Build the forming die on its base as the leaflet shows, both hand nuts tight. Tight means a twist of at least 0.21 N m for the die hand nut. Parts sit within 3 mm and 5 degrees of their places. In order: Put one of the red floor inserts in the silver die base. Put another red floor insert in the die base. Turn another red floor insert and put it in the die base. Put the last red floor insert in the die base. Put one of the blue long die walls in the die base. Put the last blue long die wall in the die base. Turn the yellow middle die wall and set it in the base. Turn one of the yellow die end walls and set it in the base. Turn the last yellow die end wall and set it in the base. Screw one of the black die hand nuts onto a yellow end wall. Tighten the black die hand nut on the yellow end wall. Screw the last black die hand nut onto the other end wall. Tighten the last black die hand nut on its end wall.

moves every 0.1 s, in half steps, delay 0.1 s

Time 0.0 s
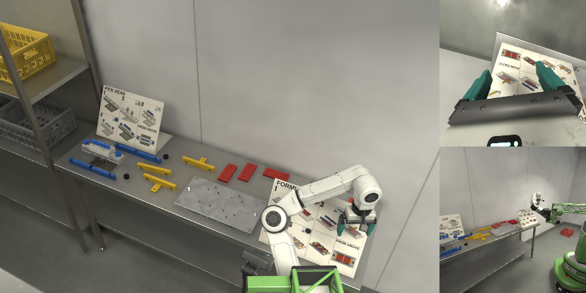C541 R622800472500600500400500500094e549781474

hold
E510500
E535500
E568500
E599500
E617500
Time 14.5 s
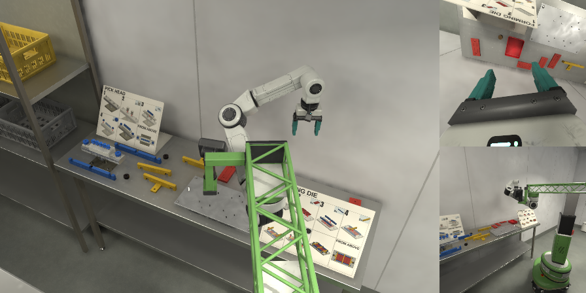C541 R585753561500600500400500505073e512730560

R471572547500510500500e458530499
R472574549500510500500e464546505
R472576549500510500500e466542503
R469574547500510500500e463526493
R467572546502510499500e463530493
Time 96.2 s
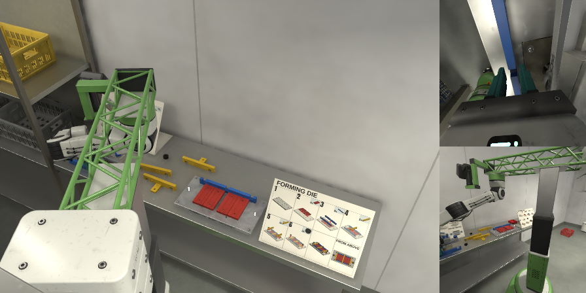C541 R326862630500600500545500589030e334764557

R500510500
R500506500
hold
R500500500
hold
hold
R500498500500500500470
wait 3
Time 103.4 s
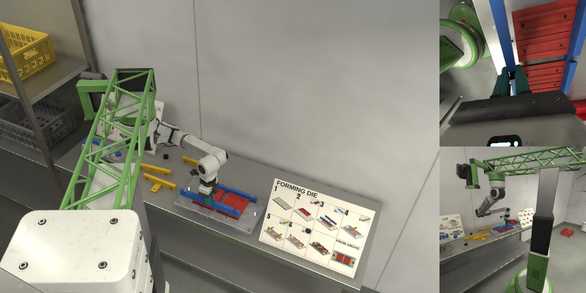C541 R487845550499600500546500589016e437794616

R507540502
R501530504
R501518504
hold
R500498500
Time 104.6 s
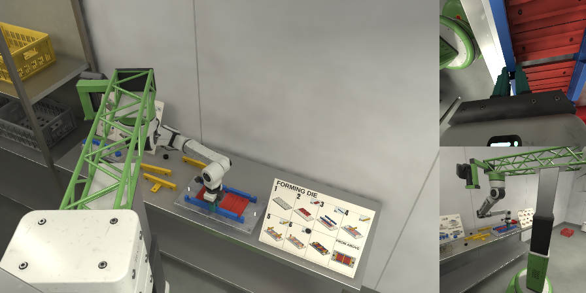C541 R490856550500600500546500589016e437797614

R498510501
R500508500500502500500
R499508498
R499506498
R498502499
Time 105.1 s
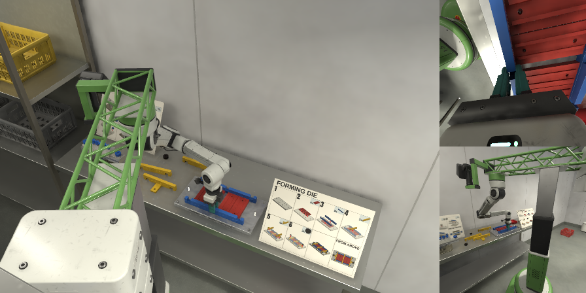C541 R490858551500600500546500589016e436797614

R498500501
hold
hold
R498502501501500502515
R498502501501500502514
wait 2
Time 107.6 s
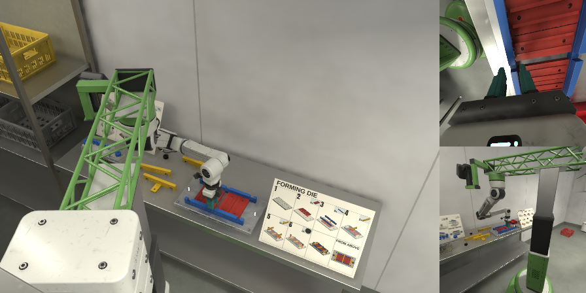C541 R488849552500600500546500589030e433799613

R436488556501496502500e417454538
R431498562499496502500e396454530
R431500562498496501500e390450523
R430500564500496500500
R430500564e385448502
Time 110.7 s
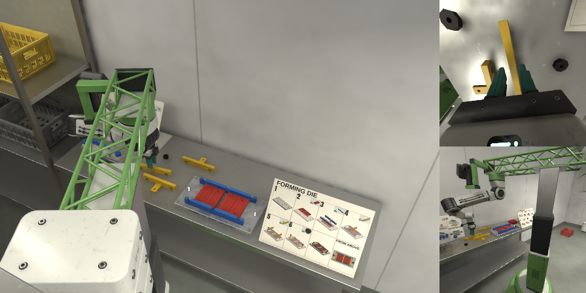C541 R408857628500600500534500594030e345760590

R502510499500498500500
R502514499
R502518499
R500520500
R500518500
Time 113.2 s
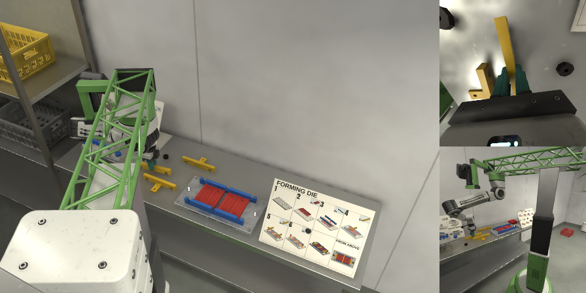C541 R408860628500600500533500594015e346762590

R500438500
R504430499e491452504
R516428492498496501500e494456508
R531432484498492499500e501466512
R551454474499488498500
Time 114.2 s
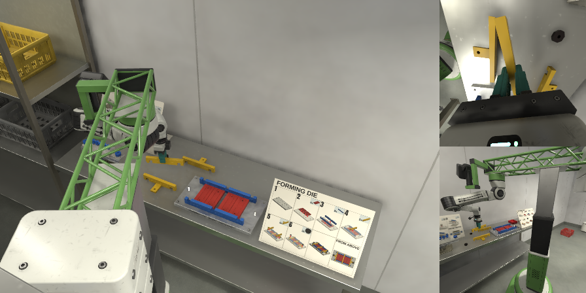C541 R430840616500600500510500600015e352759600

R568500451500468500500
R566500452499466498500
R568498451499466498500
R567498449500466500500
R567498449498466501500
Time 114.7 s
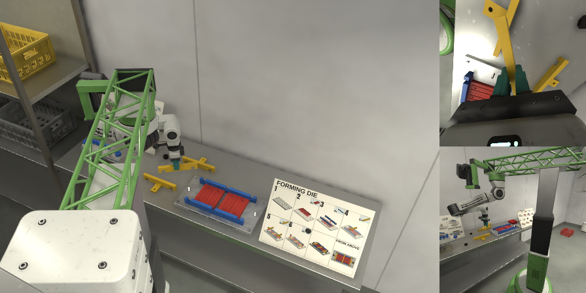C541 R445840604500600500482500598015e361771605

R567498449498466501500
R568498451500468500500
R570498451500468500500e581554518
R568500453499466498500e585534525
R566500453501466498500e590514536
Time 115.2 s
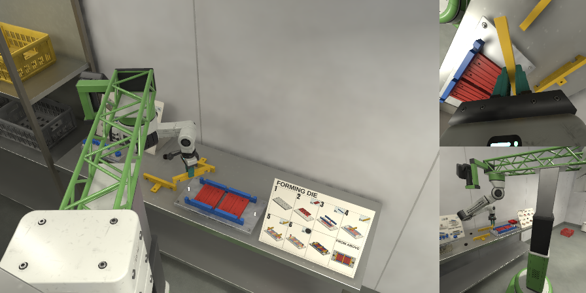C541 R463840591500600499453501588015e381787610

R566500452500466500500e596512535
R568498451500466500500e600514527
R568498451500466500500e601508523
R565498450500468500500e603498522
R567498449499468498500e605492520
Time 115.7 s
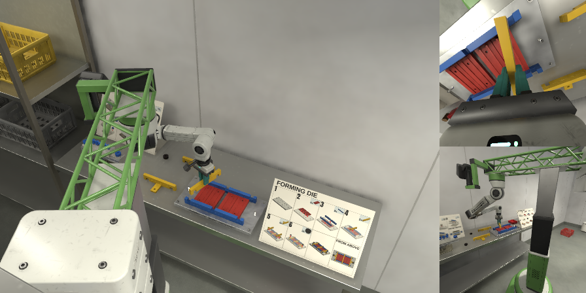C541 R481841578500600500428500570015e407791618

R566500452499466498500e601500506
R562504454499468498500e593498500
R554510461499472498500e577502492
R537524474500482500500e544510488
R517536487500492500500e513518486
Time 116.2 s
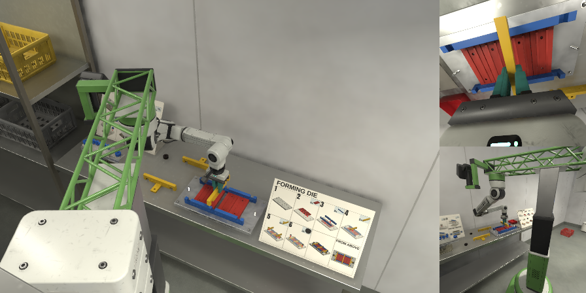C541 R497843566501600500412501548015e432791620

R505536497e497514488
R500526500e492508494
R500512500e497504497
R500502500e498502501
hold
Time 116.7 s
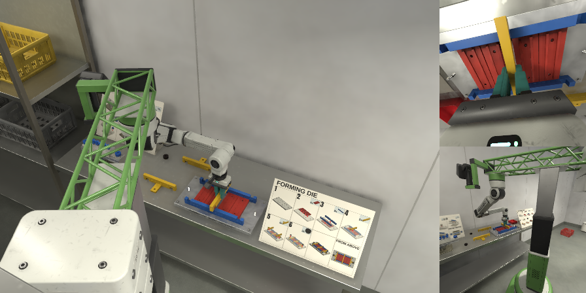C541 R498850565501600500411501546015e433794617

hold
R500500500
R500502500500498500500
R500504500
R500506500
R500510500502500499500
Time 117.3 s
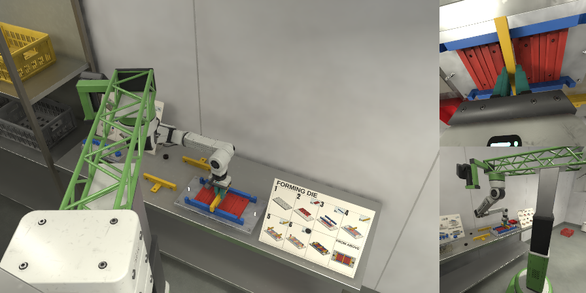C541 R498851565501600500411501545015e433794617

R499512498
R499510498
R500508500
R501506502
R500504500
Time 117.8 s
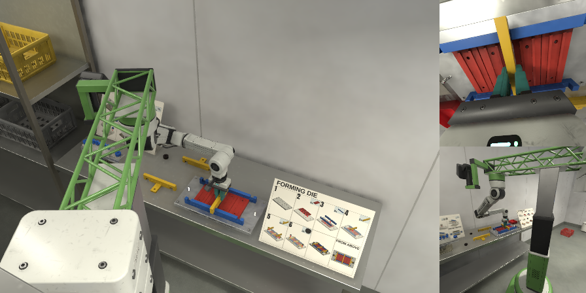C541 R498854565501600500411500545015e432795616

hold
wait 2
R500500500
hold
R500504500
R500506500
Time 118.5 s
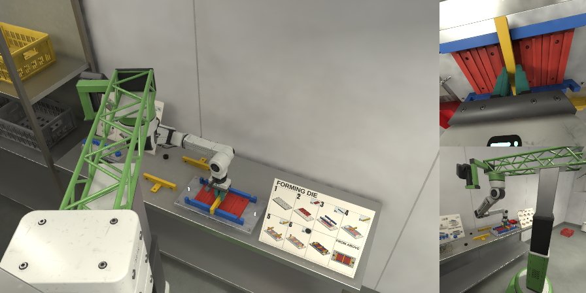C541 R498855565501600500411500545015e432796616

R500508500
R500510500
R500510500
R500510500
R500508500
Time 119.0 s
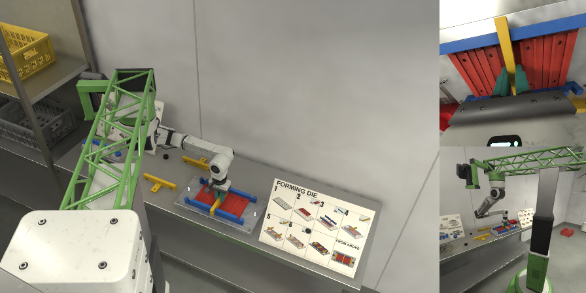C541 R498857565501600500411501545015e432797615

R500506500
R500504500
R500502500
R500502500
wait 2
R500504500501500498515
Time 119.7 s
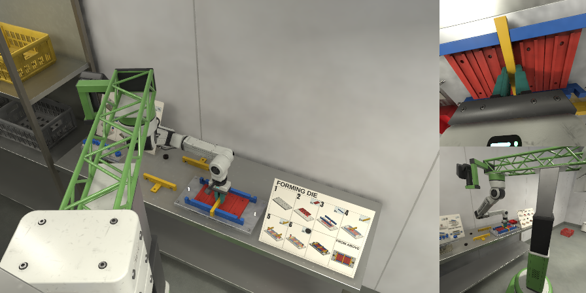C541 R498859565500600500411500545015e431797615

R500504500501500498507
hold
hold
hold
R499500498500500500500
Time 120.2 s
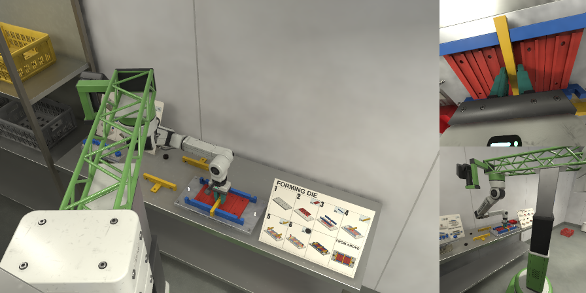C541 R498860565501600500411501545022e431797615

hold
hold
R500488500e506490507
R500474500
R500460500
R498450501500502500500
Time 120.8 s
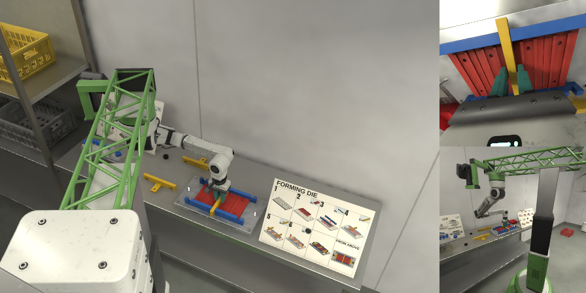C541 R498855565501600500411501545022e432795616

R487444507500508500500
R473446513500516500500
R456464520501526502500
R446486525501532502500e452458531
R441500528500534500500
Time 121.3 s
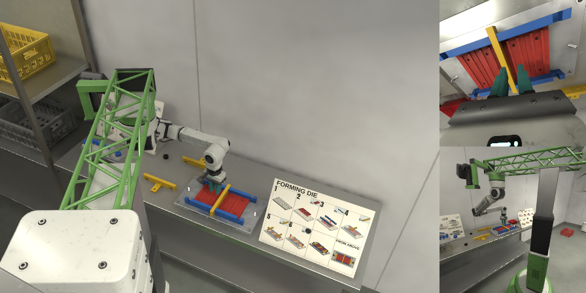C541 R491845568501600500418501558022e428790620

R439500528500534500500
R439500529500534500500
R442500530501534502500
R442500530501534502500
R441500528500534500500e438442514
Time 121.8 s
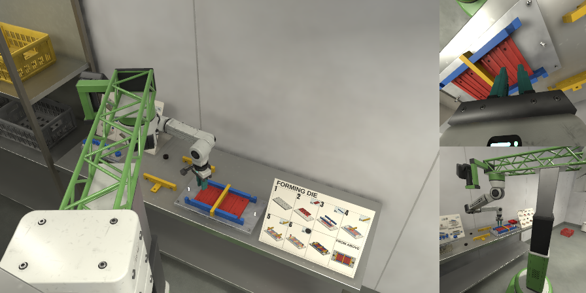C541 R475845576501600500440501580022e411778626

R439500529498534501500
R439500529498534501500
R441500528500534500500
R441500528500534500500
R442500530501534502500
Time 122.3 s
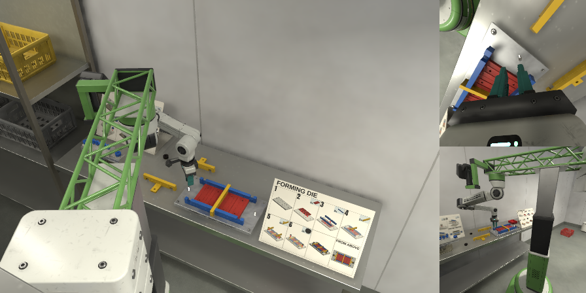C541 R460845584501600499468501595022e395763628

R440500530501534502500
R441500528500534500500e456434491
R441500526500534500500e458432490
R441500528500534500500e460432488
R442500530500534500500e463434487
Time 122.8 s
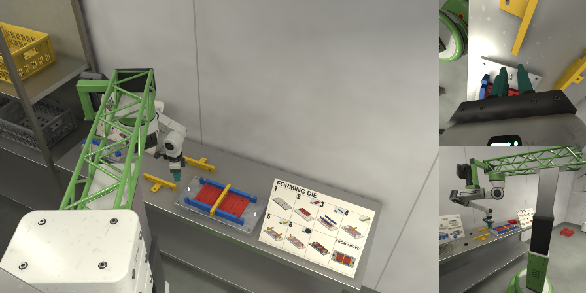C541 R444845592501600499499501600022e382746627

R444500529500534500500
R443500527500534500500e463450477
R441500528500534500500e445468463
R439502529500534500500e461462469
R445512525500532500500e486460485
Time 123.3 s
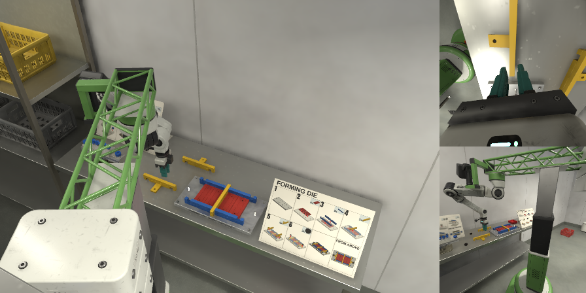C541 R428845599501600499530501595022e371732621

R452520523500528500500e498472494
R469534515500518500500e495508497
R485546506500508500500e491544496
R498544499e489548497
R500530500e495540497
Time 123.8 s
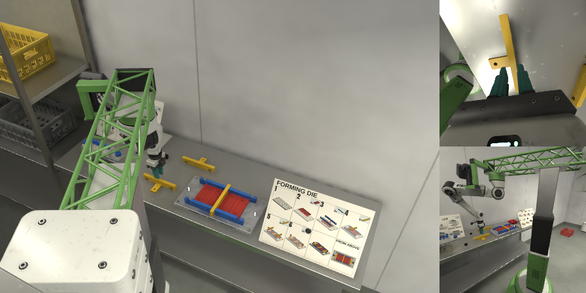C541 R420854603501600499546501589022e368731618

R502514499
R500504500
hold
R500500500
R502500499501500502505
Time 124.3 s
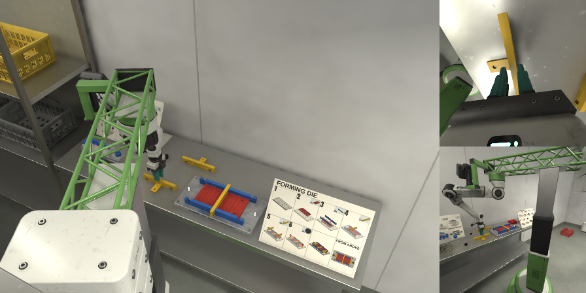C541 R420857603501600499546501589022e367736618

R500502500
R500506500
R500510500e493514498
R501512502e488524493
R501516502e482528486
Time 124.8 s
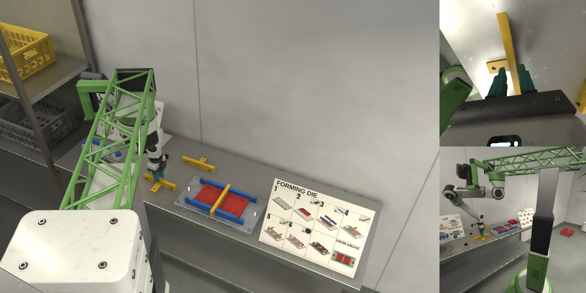C541 R420859604500600499546501589027e367737618

R500520500e484532486
R500518500e486528487
R498516501e488526487
R498512501e486522485
R500508500e486520485
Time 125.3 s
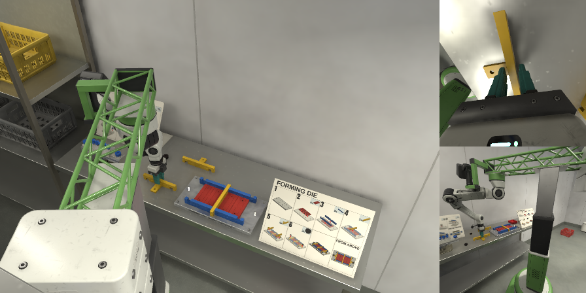C541 R420863604500600499546501589027e363745614

hold
hold
R500500500
hold
R500500500502500499472
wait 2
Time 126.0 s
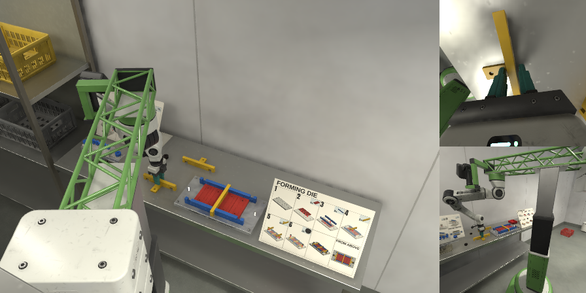C541 R420864604500600500546500589027e361747612

hold
hold
hold
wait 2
Re489510489
Re470532465
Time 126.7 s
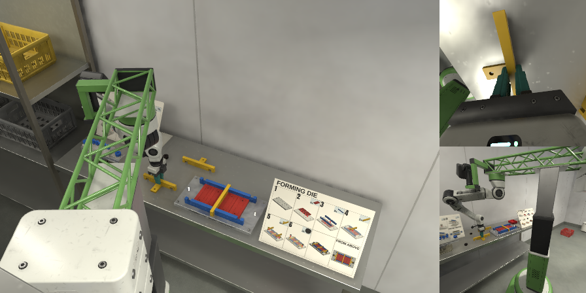C541 R420864604500600500546500589015e361747612

Re456550443
Re455560433
Re461560432
Re467562430
R500500500500500500500e475566428
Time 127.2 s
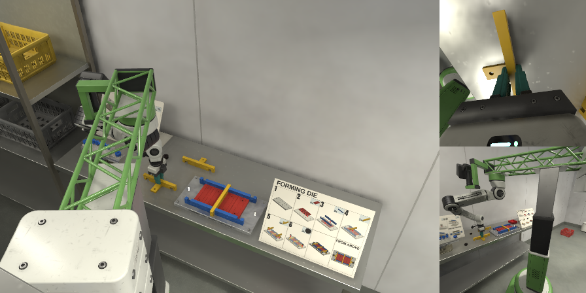C541 R420864604500600500546500589015e351759599

R499498498e479562429
R500490500e488536454
R502480499e496508485
R502466499e496486501
R502452499e493474504
